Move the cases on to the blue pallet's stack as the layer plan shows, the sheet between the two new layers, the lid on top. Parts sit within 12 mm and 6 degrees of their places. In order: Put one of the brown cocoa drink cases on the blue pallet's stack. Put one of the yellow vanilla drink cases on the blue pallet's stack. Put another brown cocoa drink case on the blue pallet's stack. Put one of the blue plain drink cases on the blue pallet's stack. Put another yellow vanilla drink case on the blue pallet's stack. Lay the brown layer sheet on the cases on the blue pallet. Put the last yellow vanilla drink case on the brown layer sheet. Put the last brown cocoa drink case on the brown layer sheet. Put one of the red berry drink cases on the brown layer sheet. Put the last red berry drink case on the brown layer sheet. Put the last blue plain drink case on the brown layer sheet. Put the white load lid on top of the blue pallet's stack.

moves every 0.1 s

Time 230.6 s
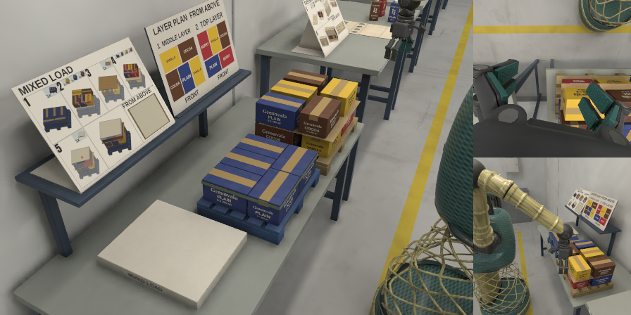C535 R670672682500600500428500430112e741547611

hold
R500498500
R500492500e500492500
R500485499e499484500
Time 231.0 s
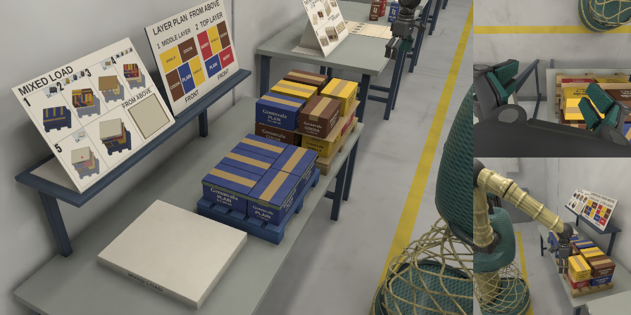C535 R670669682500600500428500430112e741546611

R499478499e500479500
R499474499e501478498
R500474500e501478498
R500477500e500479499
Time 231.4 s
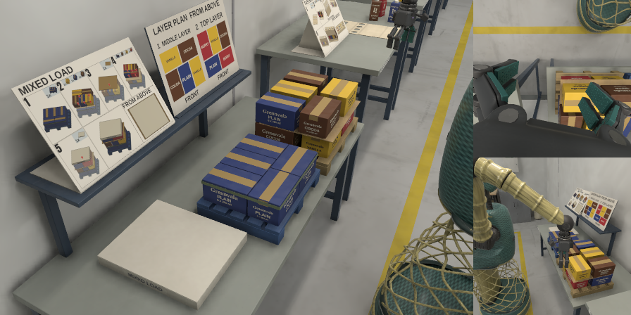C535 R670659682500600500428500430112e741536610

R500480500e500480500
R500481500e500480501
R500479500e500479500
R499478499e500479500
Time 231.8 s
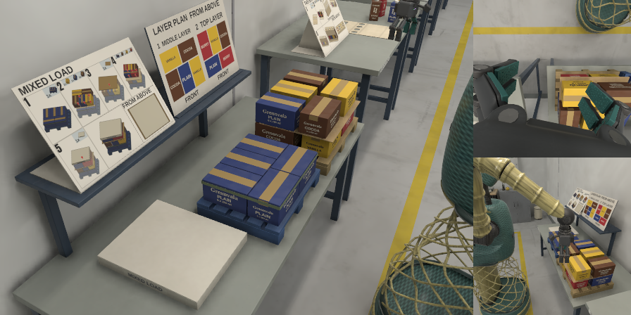C535 R670650682500600500428500430112e741527610

R499478499e500479500
R500480500e500479500
R500482500e499480501
R500487499e498482503
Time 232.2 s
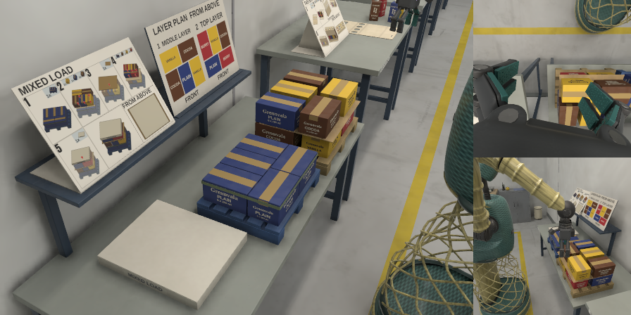C535 R670641682500600500428500430112e741518611

hold
hold
hold
hold
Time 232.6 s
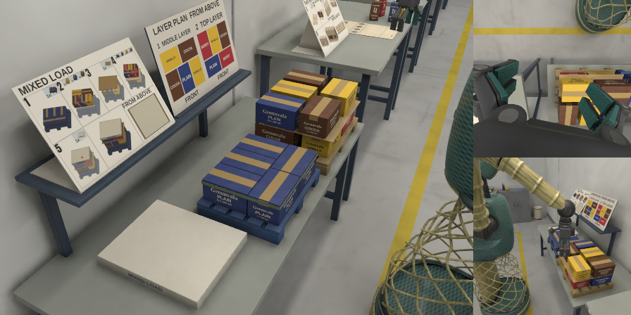C535 R670641682500600500428500430112e741516611

hold
B499500500
B491500502
B477500506
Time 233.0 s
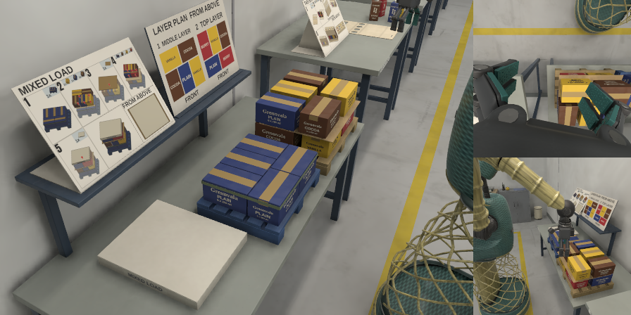C535 R671642680500600499428500430112e742516610

B462500510
R502496496 B452499513
B448499515
B448499513
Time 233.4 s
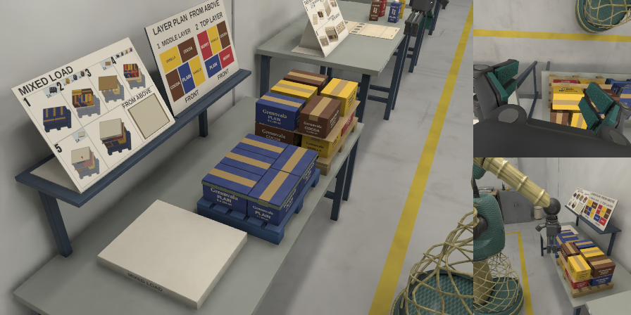C535 R679641664500600500431500427112e751516598

B455500511
B467500508
B484500504
hold
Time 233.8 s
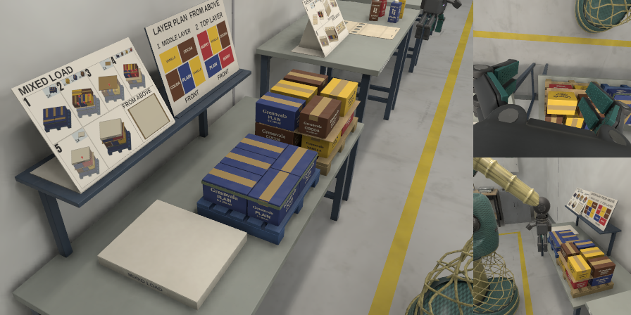C535 R684640655500600500433500426112e759516589

hold
hold
hold
hold
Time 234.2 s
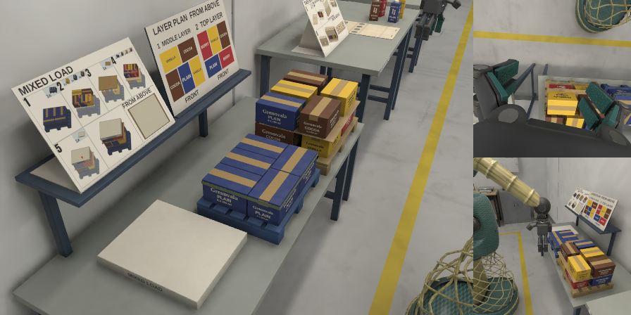C535 R684641655500600500433500426112e759516589

hold
hold
hold
hold
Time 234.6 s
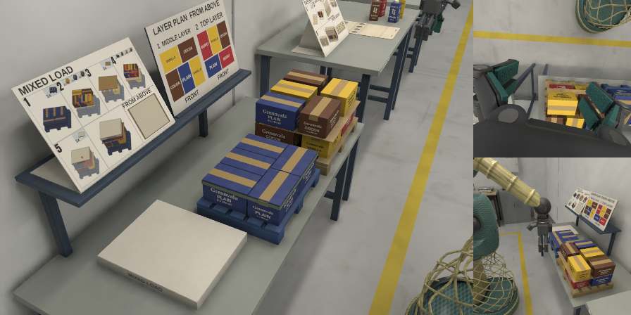C535 R684641655500600500433500426112e759516589

hold
R498500500
R494501499500500502500
R486502497499500504500e496501503
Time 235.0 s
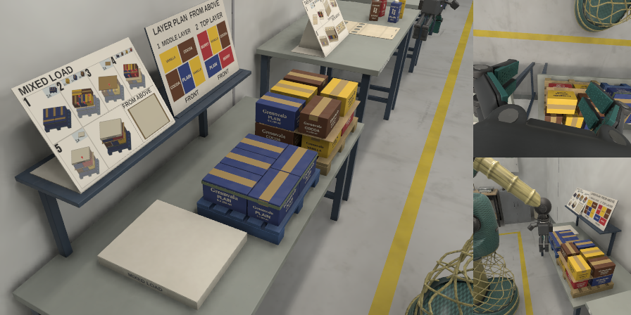C535 R682641655498600500433498426112e759516590

R478503496499501506500e492502504
R469504495499501508500e490503506
R462504494498501510500e489504508
R455504493497501512500e487506510
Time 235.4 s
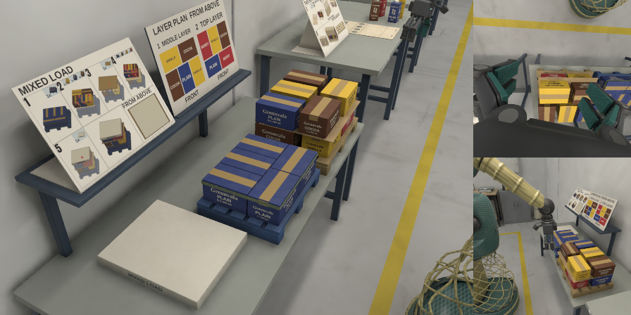C535 R668643653486599497432488427112e754517592

R449504492497502513500e485507512
R443504491497504515500e484508514
R438503490497505517500e483509515
R434502490497506518500e481511516
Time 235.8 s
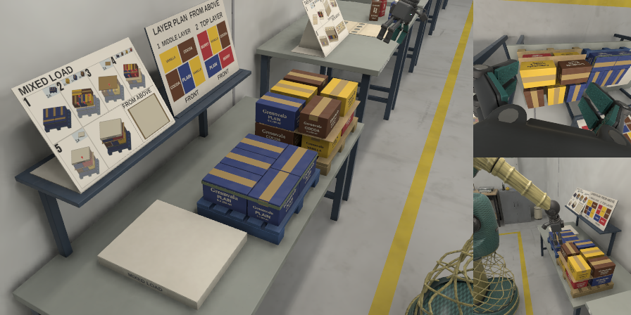C535 R643645649465593494433471432112e746520597

R432501491497507519500e480512517
R432500492496509519500e480514518
R433500492496511519500e480516520
R435500494496513518500e480517520
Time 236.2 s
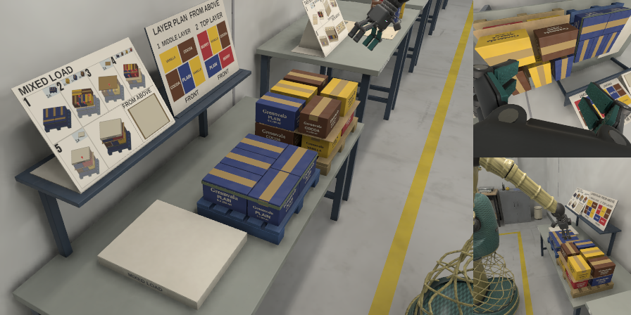C535 R614645646442581496434450444112e735526604

R438500496496514517500e479519521
R441502498495516515500e479521521
R446504500494517513500e479522521
R453507500494518511500e480523521
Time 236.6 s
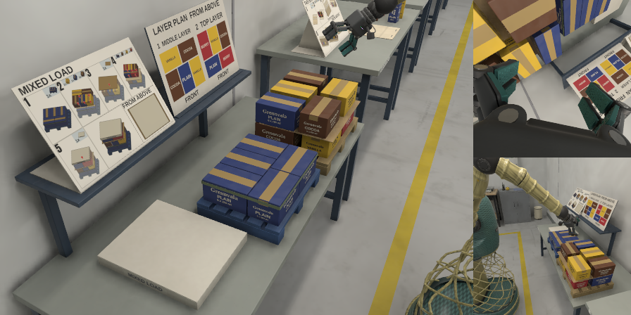C535 R589647646428569506434434464112e723534610

R460510501494519509500
R466513501493519507500e482525521
R471516501493519504500e483526520
R477520500493519501500e483526520
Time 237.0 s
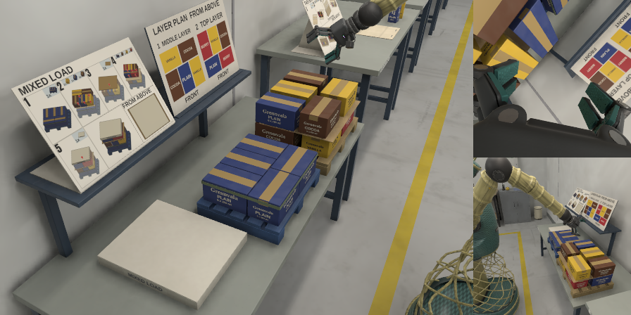C535 R576652646426564518433427487112e714543617

R483523497492518499500e485526519
R487524496492516498500e486525517
R491525494492515497500e486524514
R494523492492513496500e487521512
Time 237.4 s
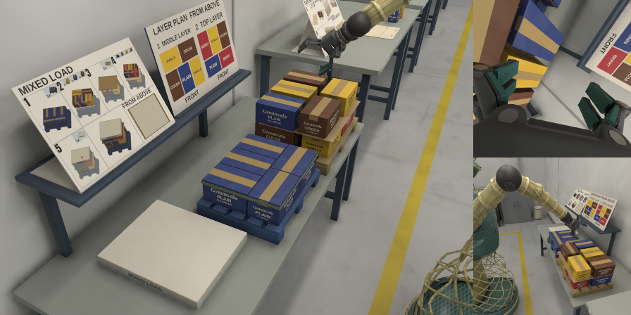C535 R570664644435571528431430516112e706553623

R497522490492511495500e488518509
R499521490493510495500e489516507
R500519490494509495500e490515506
R500515491494507495500e492512505
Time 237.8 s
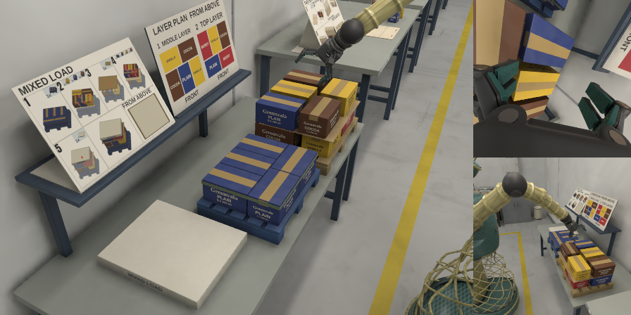C535 R570673640445578529429438533112e702560626

R501512491495505496500e494508503
R501509493497503497500e495506502
R501506495498502498500e497505502
hold
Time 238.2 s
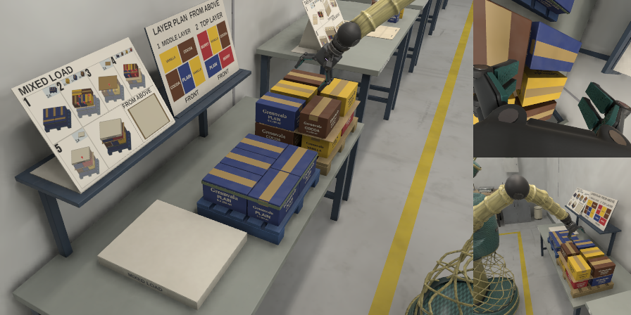C535 R570676638449582528428442539112e700563628

hold
hold
R500500499
R500500499500500500460
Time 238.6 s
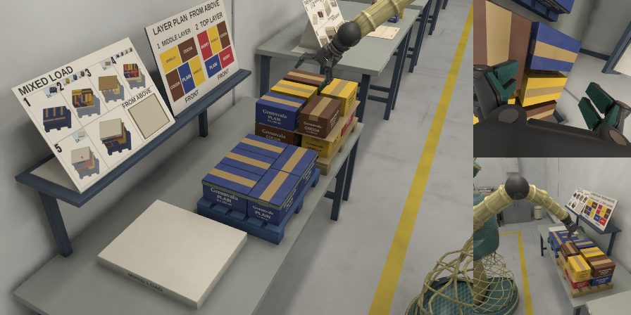C535 R570676638449582528428442539112e700563628

R503501499500500500460
R506503497500500500460
R507510496500500499460
R505520497500500499460
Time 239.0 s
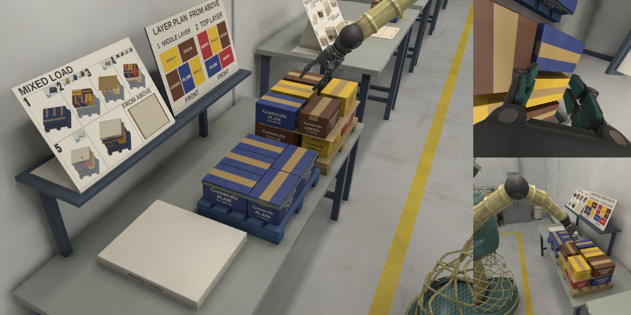C535 R572679637450582528428443539055e700563628

R500530500500500500460
R496535502500500500460
R495530503500500500479
R495520503
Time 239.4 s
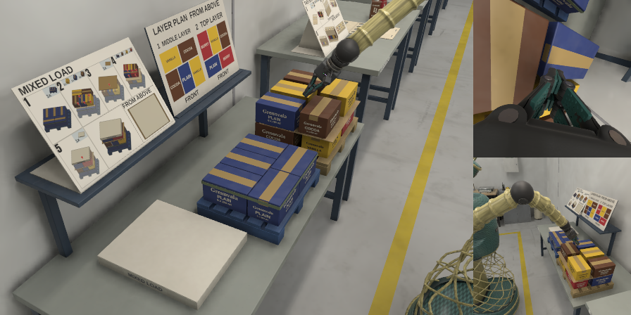C535 R571692638450582528428443539000e694570629

R497509501
R499503500
hold
hold
R500500500
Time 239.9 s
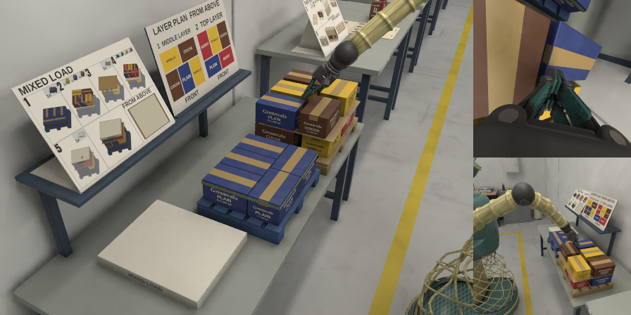C535 R570694638450582528428443539000e693571629

R499506499
R498512498
R498516498
R499515498
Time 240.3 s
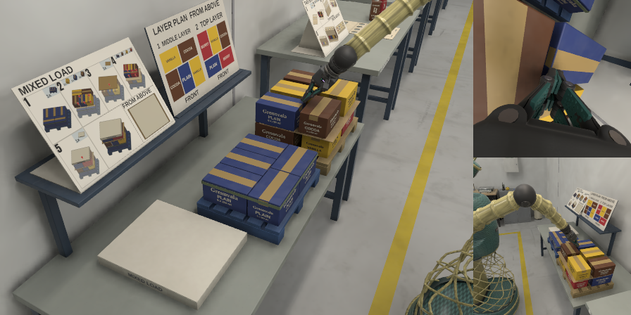C535 R570698637450582528428443539000e691574630

R506513495
R513510491
R523508486
R531509483499501499500
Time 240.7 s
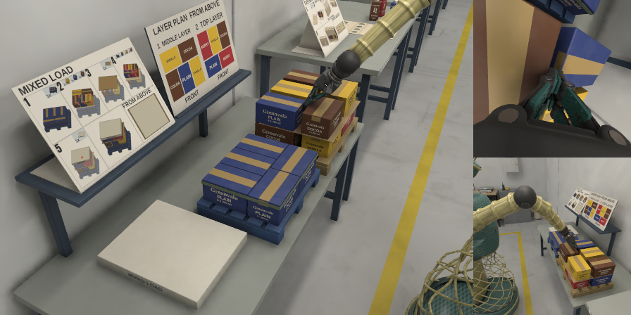C535 R574701635449581528429442539000e693575631

R528509485
R521509489
R512509494
hold
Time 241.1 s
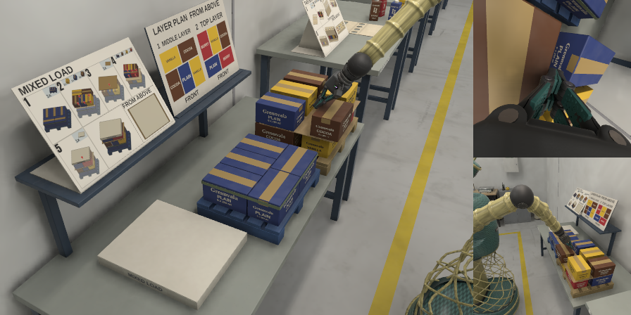C535 R581701631449581529429441539000e698573634

R505509498499500498500
hold
R505508498
R504502498
R503494498499500499500
R506484496501500501500
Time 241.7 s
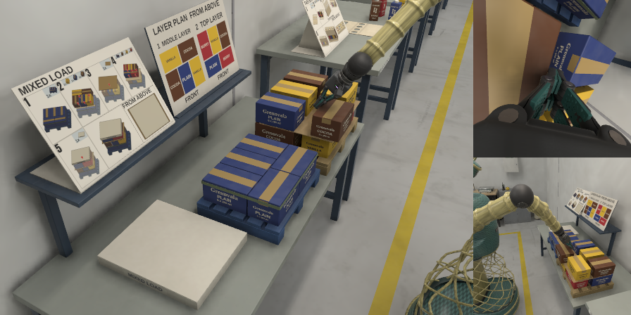C535 R582700630449581528429442540000e698572633

R510476494503500504500
R521476489505500508500
R531478484506500512540e544509526
R539478481508500515540e550518531
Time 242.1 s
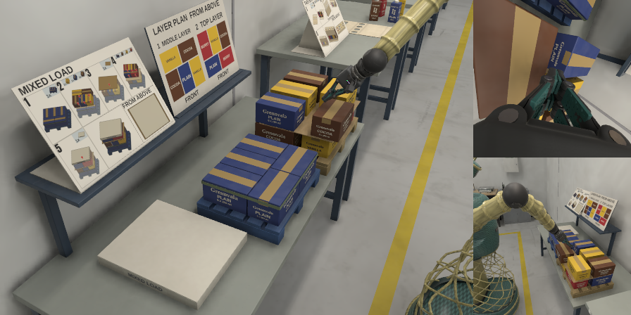C535 R590690626441573534436432536000e711571638

R541478479509500516540e548521528
R538481478508500516540
R534486480508500515540
R527496484508500514540
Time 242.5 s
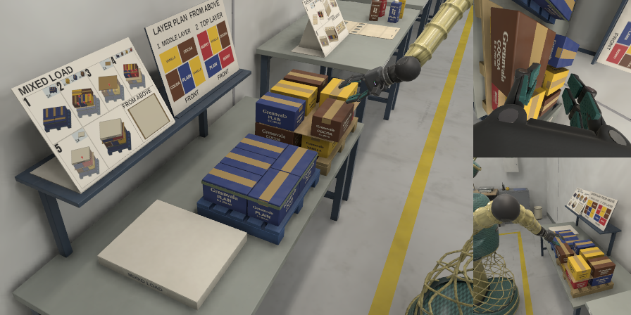C535 R607682617426553542453415526062e729580648

R521509488507500512540
R515524492507500513526
R511536495508500515500
R508544496509500517500
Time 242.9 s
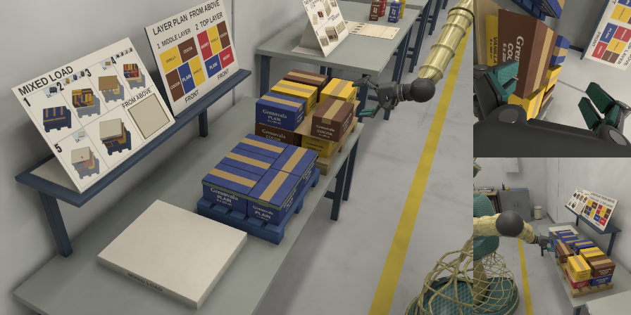C535 R614688613419536546468407518112e728598655

R505546497510500517500
R502548496509500516500
R499545496508500514500
R499536498506500511500
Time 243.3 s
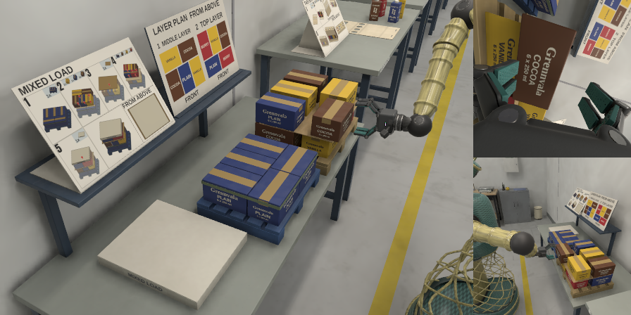C535 R615709612413508549493400504112e717624657

R500524499504500507500
R501510500502500504500
hold
hold
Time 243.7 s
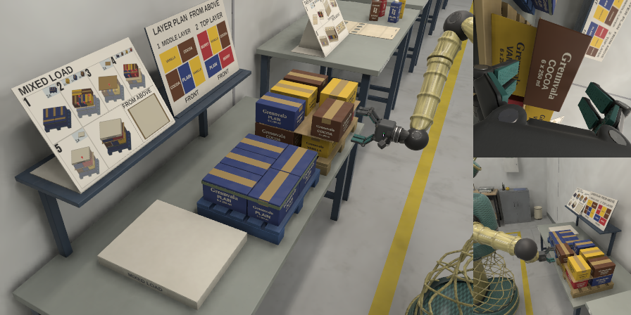C535 R615715612413500549500400500112e714633656

hold
R495501502
R490500505
R484501508501500499500
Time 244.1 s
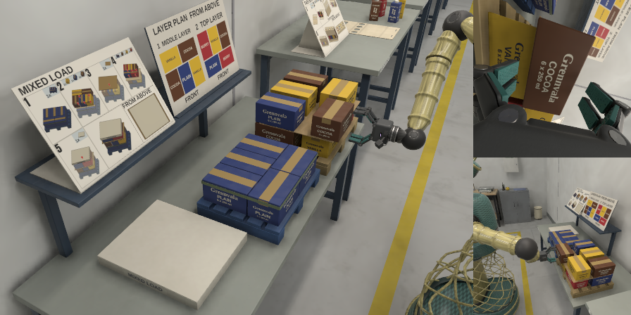C535 R612715614413500549500400500112e713632656

R481501510
R483500509
R488499506500499500500
R493499503
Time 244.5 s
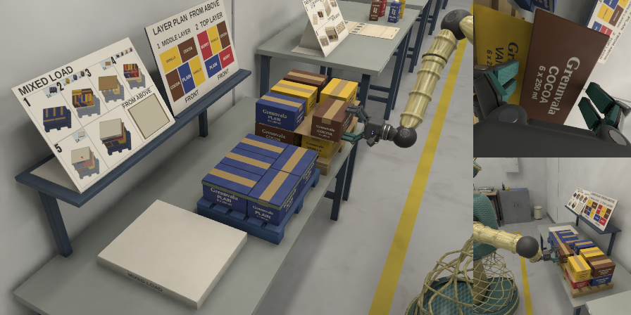C535 R606716617413500549500400499112e711631655

hold
hold
R501500499500500500460
R501500499500500500460
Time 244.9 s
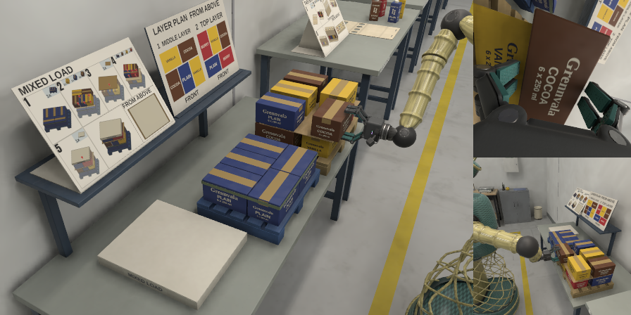C535 R606716617412500548500400500102e711631655

R500500500500500500460
R499500500500500499475
R499499500
R500496500
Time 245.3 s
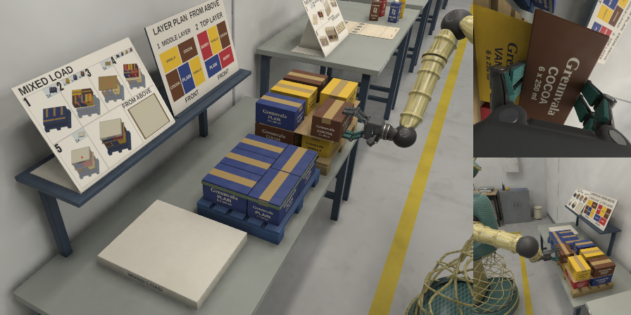C535 R606716617412500548500400500092e711631655

R500491500
R501485500
R501481500
R500480500
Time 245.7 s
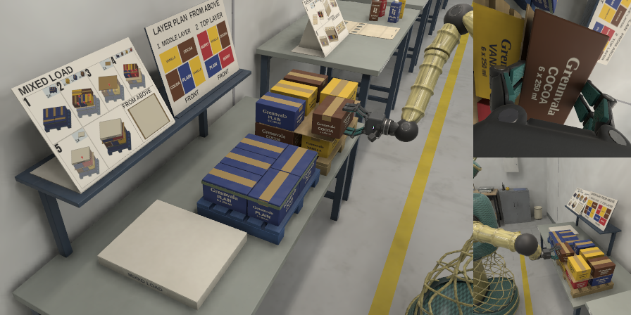C535 R606711617413504548496400501092e713626656

R500482499
R500488499
hold
hold
R500496499
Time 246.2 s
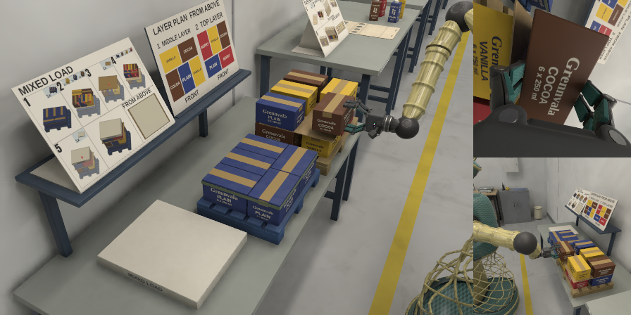C535 R606708617413504548496400501092e714624656

R500496499502500504500
R501496499502500505500
R498496497
R494495492
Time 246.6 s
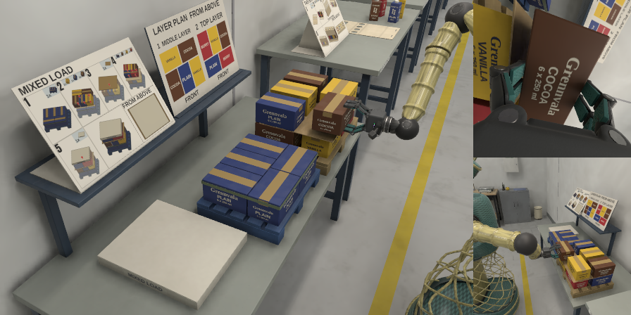C535 R606708617413502548498400501092e713625656

R487492481
R480489468
R474487459
R471486455
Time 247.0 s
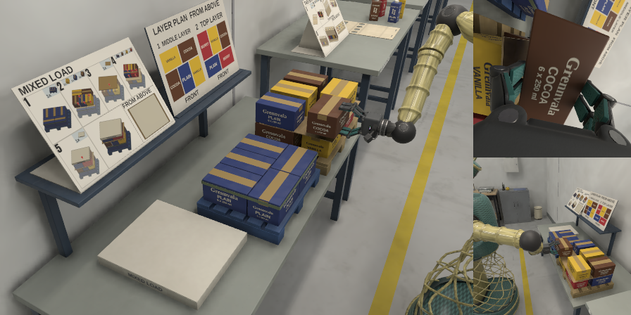C535 R598706605413502549498400501092e702626652

R471485455
R473486456
R476491460
R479498466
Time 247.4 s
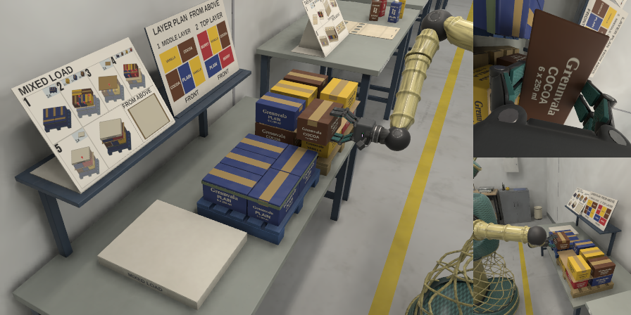C535 R586702587413502549498400501092e685629643

R478505467
R476513462502499503500
R474516457
R475515458502499503500
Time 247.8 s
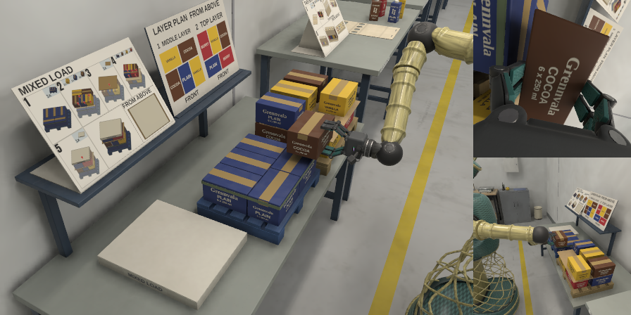C535 R575708572413502549498400500092e670638632

R480510467
R486505479
R492501489
R497499496
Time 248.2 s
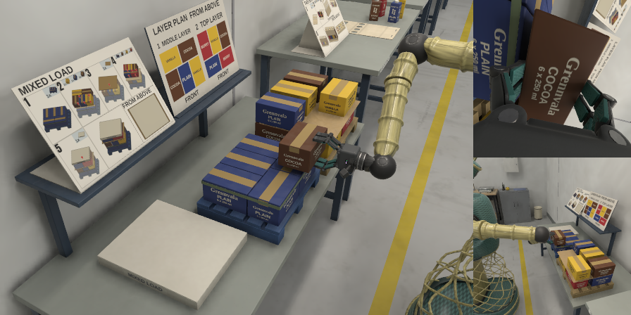C535 R568712562412502548498400500092e662643624

hold
hold
hold
R501496500502500504500
R501497500
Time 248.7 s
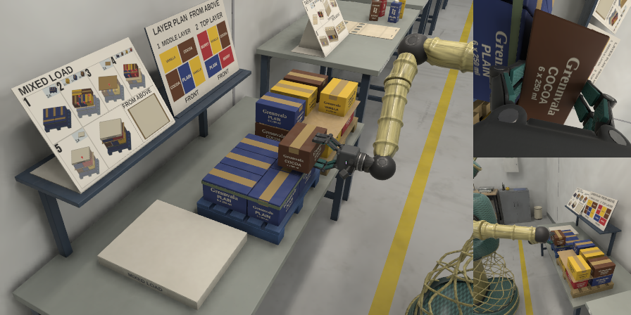C535 R568712561412501548499400500092e662644623

R501501500503500504500
R501503500e500509499
R501504500502501504500e500510499
R501502500
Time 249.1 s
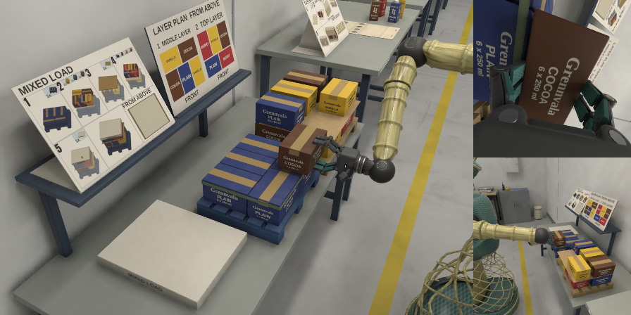C535 R568714562412499548500400499092e662647623

R501501499
R500499499
hold
R500499500500500501520
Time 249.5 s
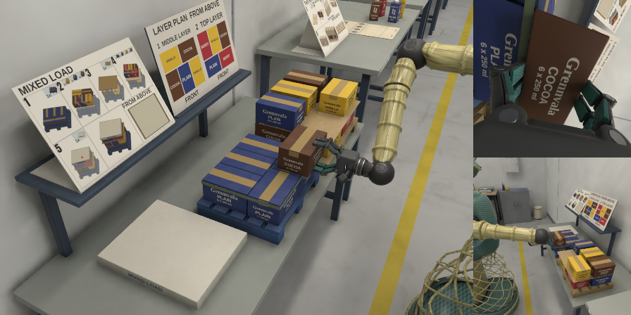C535 R568716562413499549501400499092e661648623

hold
hold
hold
hold
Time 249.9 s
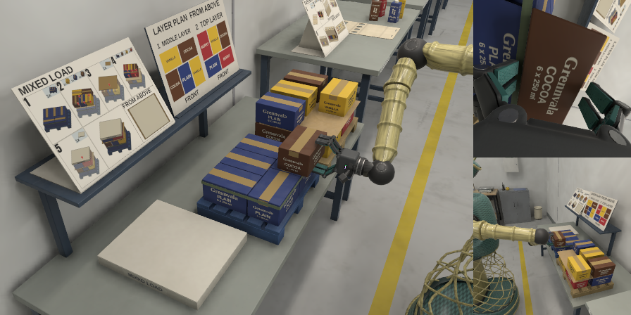C535 R568716562413498549501400499112e661648623

hold
hold
R506500496
R513501493500500499500
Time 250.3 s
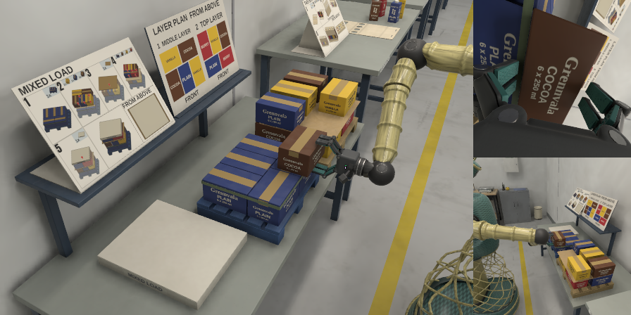C535 R569716561413498549501400499112e661648622

R518500491499499497500
R518500491497500495500
R512501493495500490500
R506503496493500487500
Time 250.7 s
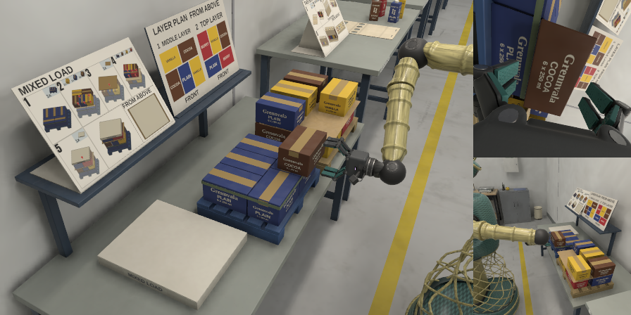C535 R576716557413508548493400503112e663647624

R504502498492500487500
R504502497493500488500
R502501498496500493500
hold
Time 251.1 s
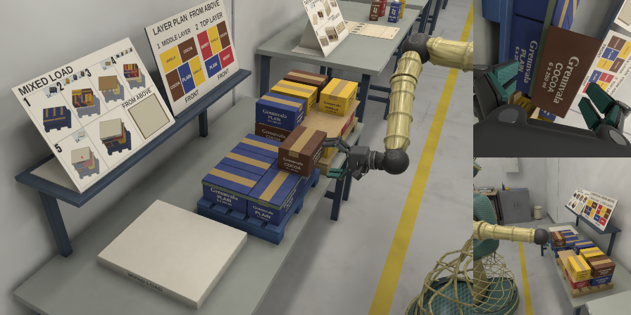C535 R577717556415526547477403512112e666645627

hold
R500499500500500500460
R500499500500500500460
R500500500500500500460
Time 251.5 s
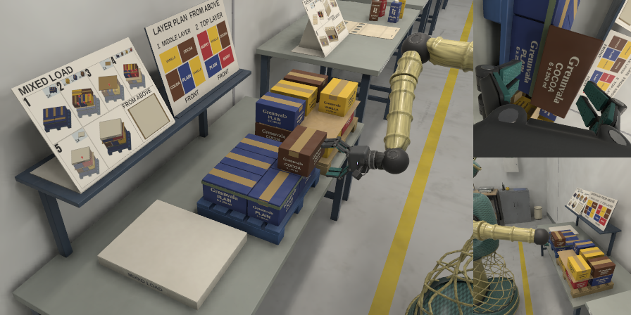C535 R577717557415526547477403512096e666644628

R500500500500500500460
R500500499500500500460
R500499499500500500460
R500500500500500500460
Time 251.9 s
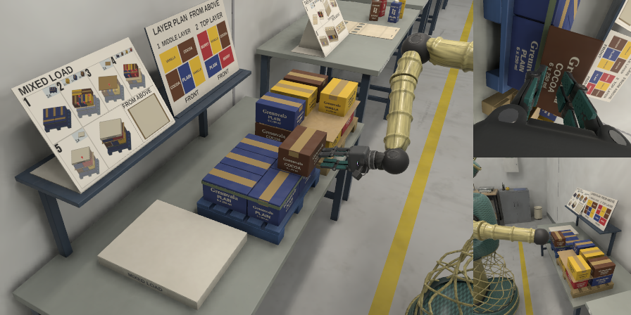C535 R577717556415526546477403513018e666645627

R500500500500500500482
hold
hold
hold
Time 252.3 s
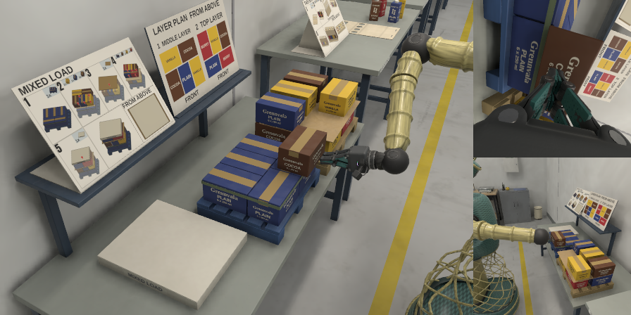C535 R577717556415526546477403513000e666645627

R495500503
R490500506
R486500508
R483500509
